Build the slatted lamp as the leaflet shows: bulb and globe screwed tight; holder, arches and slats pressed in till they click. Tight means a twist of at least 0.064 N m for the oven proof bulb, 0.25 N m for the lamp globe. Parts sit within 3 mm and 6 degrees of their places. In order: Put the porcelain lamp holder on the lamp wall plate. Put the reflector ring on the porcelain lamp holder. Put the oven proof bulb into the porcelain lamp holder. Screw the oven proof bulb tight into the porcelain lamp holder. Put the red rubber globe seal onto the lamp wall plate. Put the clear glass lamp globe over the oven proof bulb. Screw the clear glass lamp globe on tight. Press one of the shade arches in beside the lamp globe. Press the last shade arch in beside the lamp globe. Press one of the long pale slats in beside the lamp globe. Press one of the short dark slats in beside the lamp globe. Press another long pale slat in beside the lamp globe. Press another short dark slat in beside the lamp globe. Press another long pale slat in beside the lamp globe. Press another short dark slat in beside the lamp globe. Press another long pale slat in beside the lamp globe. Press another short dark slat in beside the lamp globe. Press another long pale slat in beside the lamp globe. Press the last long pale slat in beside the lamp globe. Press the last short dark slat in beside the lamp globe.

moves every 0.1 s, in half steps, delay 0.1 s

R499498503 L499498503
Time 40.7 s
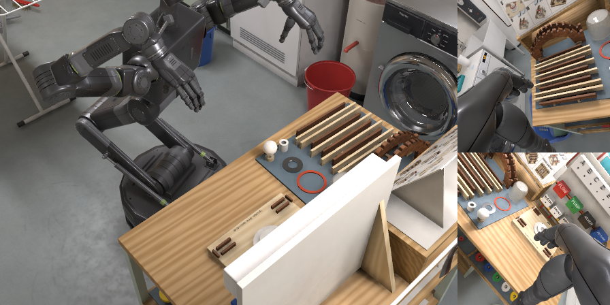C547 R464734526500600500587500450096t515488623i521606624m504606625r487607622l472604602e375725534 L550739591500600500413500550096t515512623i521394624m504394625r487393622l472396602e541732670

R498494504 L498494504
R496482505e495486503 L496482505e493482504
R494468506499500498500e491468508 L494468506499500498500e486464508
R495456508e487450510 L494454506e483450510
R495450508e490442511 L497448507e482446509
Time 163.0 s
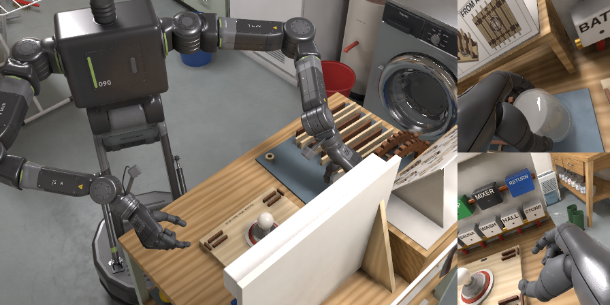C547 R466773440580557518522500402030t515516624i515578626m507544574r490540566l479539560e345737471 L576789490500600500413500549083t515499624i521402625m504402625r488403622l472399604e546726581

Lt500496500i500502500
Lt500488500i500506501m500504500
Lt501479500i500511502m500507501r500503500l500501500
L496480500t501475499i500512502m500508500r500504500l500501501
L493454500500498500500t501475499i499512501m500509500
L481424492500494500500r500504500
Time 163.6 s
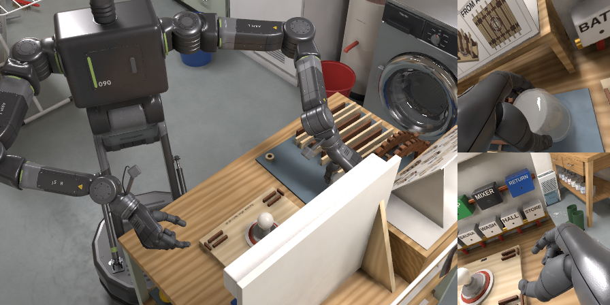C547 R466773440580557518522500402030t515516624i515578626m507544574r490540566l479539560e345737471 L576789491500600500413500549079t516496625i521403626m504402625r488406621l472396602e546726581

L462406483500486500500t500476498m501509500
L439410469500478500500i500512501
L422430458500470500500
L411452448502464499500
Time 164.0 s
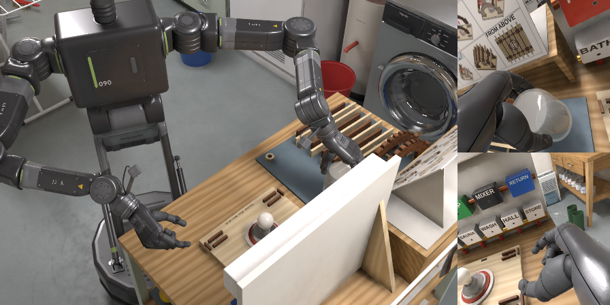C547 R466773440580557518522500402030t515516624i515578626m507544574r490540566l479539560e345737471 L570774487499600499409500541078t516496625i521404626m504402625r487407621l472396603e546724578

L405464442502460499500e483500394
L400468438500458500500e473498381
L397470440500458500500e465496383
L396468443500460500500e455494382
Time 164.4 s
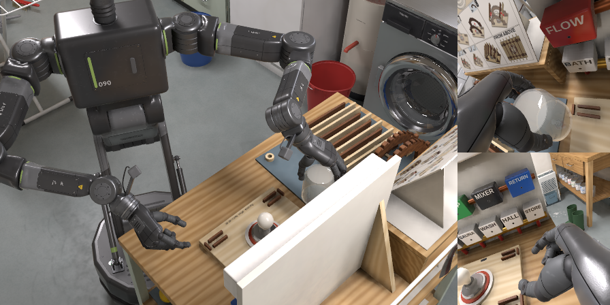C547 R466773440580557518522500402030t515516624i515578626m507544574r490540566l479539560e345737471 L552766477500600499401500517078t516496624i521404626m504402625r487407621l472397603e543724558

L398466442502460499500e446474383
L399466444502460499500e439458390
L398470447500460500500e432438398
Re503500501 L410480458500466500500e436440420
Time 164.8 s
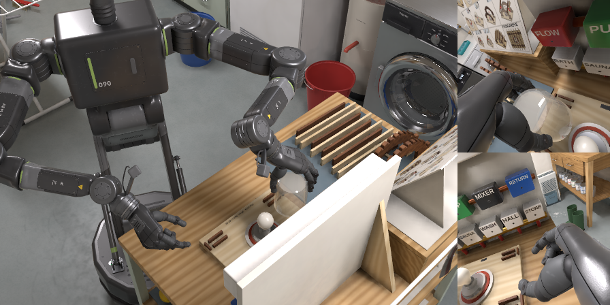C547 R466773440580557518522500402030t515516624i515578626m507544574r490540566l479539560e345737471 L532761465500600500401500489078t516496624i521404626m504402625r487407621l472397603e533720536

L434496472500474500500t499476498i499512501r501504501e449458442
L461504486500484500500e468484466
L483504494e485494483
Le494500494
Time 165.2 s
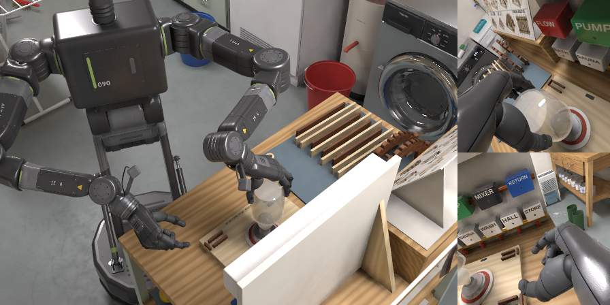C547 R466773440580557518522500402030t515516624i515578626m507544574r490540566l479539560e345737471 L519760458500600500404500470078t515496624i521404626m504402625r488407622l472397603e523712524

Lr501503500
hold
hold
hold
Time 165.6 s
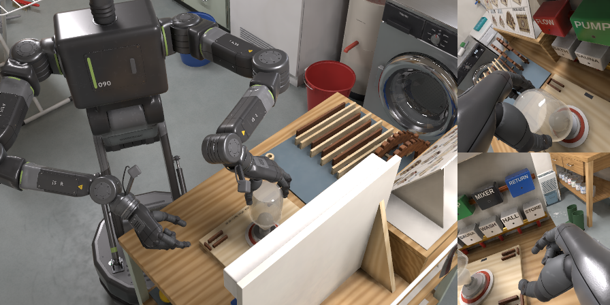C547 R466773440580557518522500402030t515516624i515578626m507544574r490540566l479539560e345737471 L518760458500600500405500470078t515496624i521404626m504402625r488407622l472397603e523712523

L498518504503500501500e498496497
Re504498500 L498542504505500501500e491492493
L499564503e487490489
L497570499e487496489
